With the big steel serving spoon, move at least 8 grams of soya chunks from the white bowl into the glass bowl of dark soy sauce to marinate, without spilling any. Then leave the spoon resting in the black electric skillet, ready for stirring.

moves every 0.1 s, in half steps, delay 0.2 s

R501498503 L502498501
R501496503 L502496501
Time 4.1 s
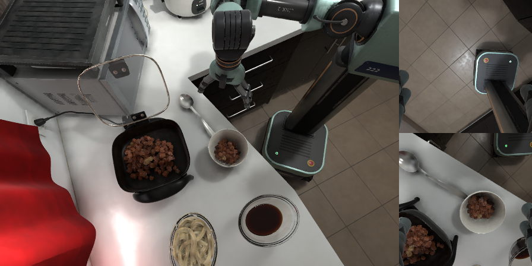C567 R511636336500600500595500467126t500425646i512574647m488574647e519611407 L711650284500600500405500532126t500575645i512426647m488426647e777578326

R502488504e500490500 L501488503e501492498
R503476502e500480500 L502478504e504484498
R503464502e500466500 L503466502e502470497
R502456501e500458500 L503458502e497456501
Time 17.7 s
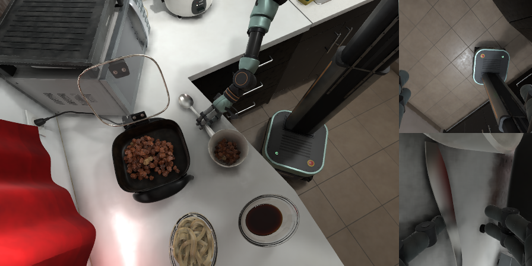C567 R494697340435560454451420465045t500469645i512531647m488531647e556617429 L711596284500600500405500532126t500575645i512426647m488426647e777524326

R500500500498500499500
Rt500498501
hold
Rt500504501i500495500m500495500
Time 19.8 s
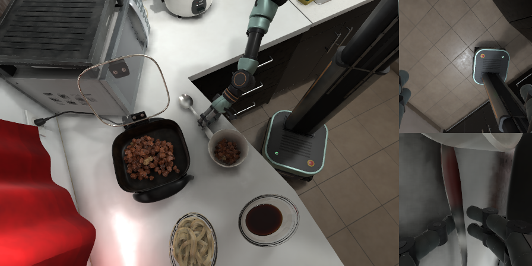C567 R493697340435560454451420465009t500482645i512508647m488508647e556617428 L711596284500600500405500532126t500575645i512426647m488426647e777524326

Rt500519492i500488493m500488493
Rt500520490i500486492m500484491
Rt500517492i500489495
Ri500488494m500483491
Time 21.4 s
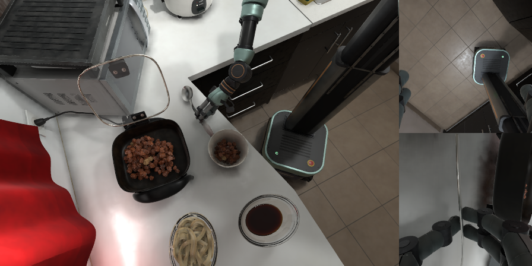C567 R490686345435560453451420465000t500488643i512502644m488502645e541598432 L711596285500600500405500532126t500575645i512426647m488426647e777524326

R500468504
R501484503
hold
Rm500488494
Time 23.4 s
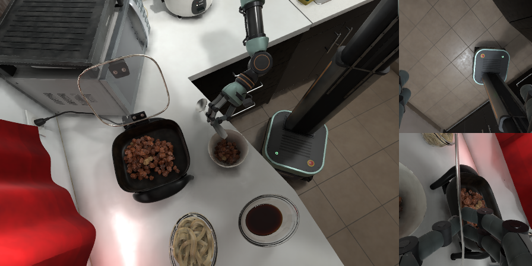C567 R505657325435538434440421514000t500488643i512502644m488503645e538595431 L711596284500600500405500532126t500575645i512426647m488426647e777524326

R549430462461496495500
R542432467459496494500
R537434471460496492500
R532436475461496490500
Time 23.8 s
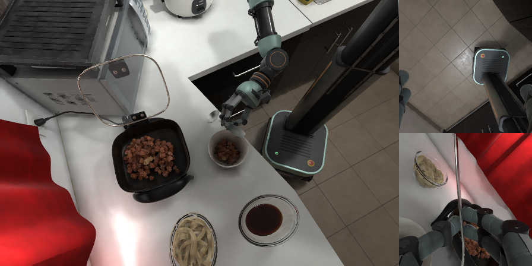C567 R515643316438521425437430533000t500488643i512502644m488503645e543601433 L711596284500600500405500532126t500575645i512426647m488426647e777524326

R526440476462496489500
R521450480463496487500
R519456481463494484500
R518466485464494482500
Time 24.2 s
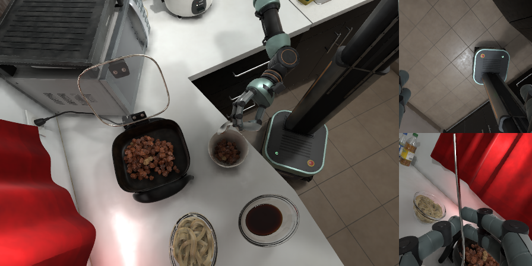C567 R521631310441505420431446548000t500488643i512502644m488503645e548606433 L711596284500600500405500532126t500575645i512426647m488426647e777524326

R517478492466494479500
R517500499471492478500
R519524507477492476500t500516493i500484490m500489494
R520538513485492479500
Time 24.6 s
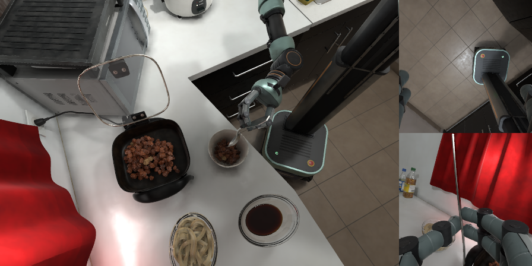C567 R525624307444492418423469556000t500488643i512502644m488503645e554612433 L711596284500600500405500532126t500575645i512426647m488426647e777524326

R518534513492494486500
R513520510
R506508506499500497500
hold
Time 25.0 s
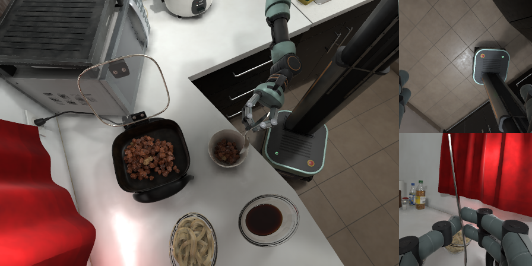C567 R529631309447491416417484554000t500489643i512502644m488503645e562616435 L711596285500600500405500532126t500575645i512426647m488426647e777524326

R499498502
hold
R499504502500496500500
R499514502499494502500
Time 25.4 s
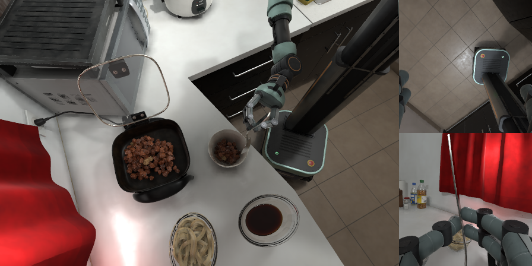C567 R529632309446492416417485554000t500489643i512502644m488503645e563616435 L711596284500600500405500532126t500575645i512426647m488426647e777524326

R498532503499488506500
R500552504501480510500
R503566502503476514500
R512568500506482518500
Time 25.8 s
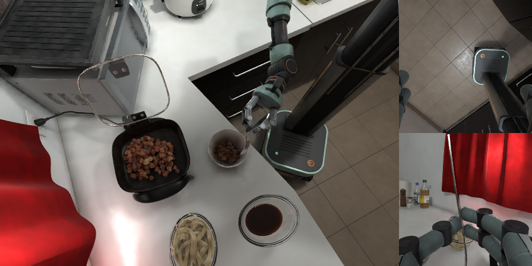C567 R529636309452490413415483549000t500489643i512502644m488503645e563616435 L711596284500600500405500532126t500575645i512426647m488426647e777524326

R522560495509490524500
R533550492510494530500
R537540490512498533500t500515493i500483490m500488494
R540534489513500536500
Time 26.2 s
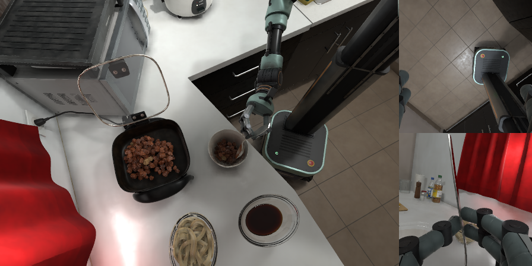C567 R532650308463488408413468538000t500489643i512502644m488503645e571623432 L711596285500600500405500532126t500575645i512426647m488426647e777524326

R538532488515500537500
R534530490514498539500
R531532491514498539500
R528536493514500539500
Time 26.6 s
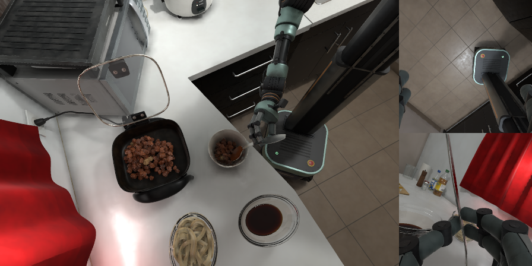C567 R540657306466487407425444535000t500488644i512501644m488504645e580629428 L711596284500600500405500532126t500575645i512426647m488426647e777524326

R523536493515500537500
R519538495515500537500
R514540497514500539500
R507542500512500538500
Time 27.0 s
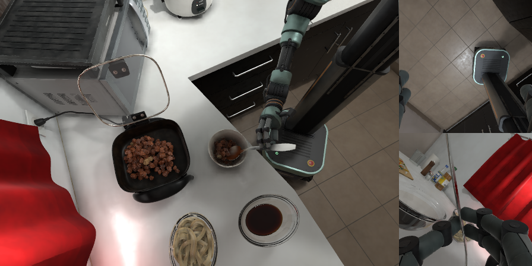C567 R546664304470488405443423528000t500488644i512501644m488504645e586632424 L711596284500600500405500532126t500575645i512426647m488426647e777524326

R501544503513500536500
R495540504513500536500
R492538505513500536500
R493534503513500536500
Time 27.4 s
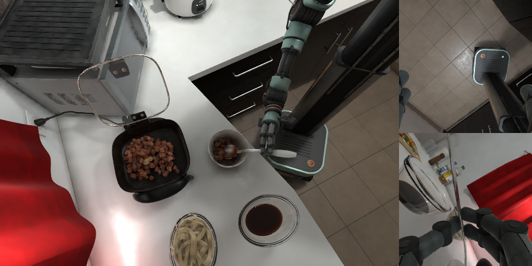C567 R547673303473488404466408521000t500488644i512501644m488503645e587635419 L711596284500600500405500532126t500575645i512426647m488426647e777524326

R499530502514500534500
R506524499512500533500
R510522499512500533500
R515518498512500533500
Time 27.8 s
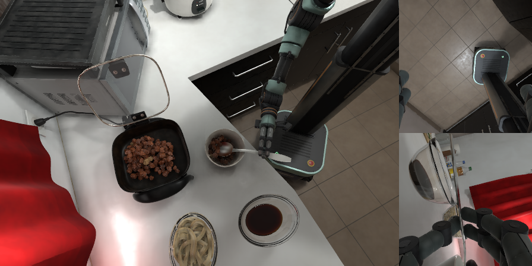C567 R547680303476491403491401512000t500488644i512502644m488503645e586636416 L711596284500600500405500532126t500575645i512426647m488426647e777524326

R520512494511500535500i500482489
R523506493511500535500
R523498493513498536500
R521482496514498534500
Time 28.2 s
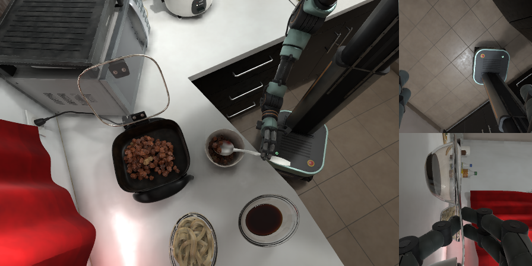C567 R550684302478493403515401504000t500488644i512502644m488503645e588637414 L711596284500600500405500532126t500575645i512426647m488426647e777524326

R513470498510500530500
R507468500506500520500i500482488m500490495
R502476501503500511500
R501488503
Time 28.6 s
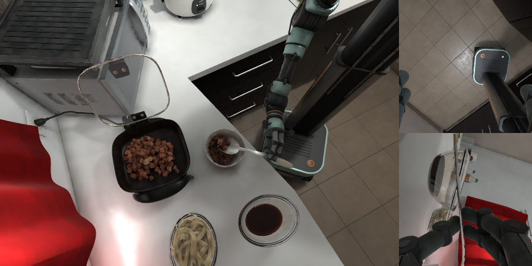C567 R554681301479496402537407496000t500488644i512502644m488503645e590636418 L711596284500600500405500532126t500575645i512426647m488426647e777524326

hold
hold
hold
hold
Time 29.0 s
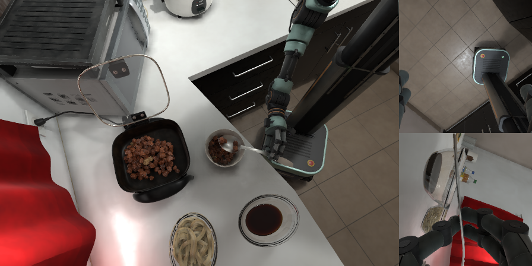C567 R554679301479496402539408495000t500488644i512502644m488503645e590635419 L711596284500600500405500532126t500575645i512426647m488426647e777524326

hold
R498500503
hold
hold
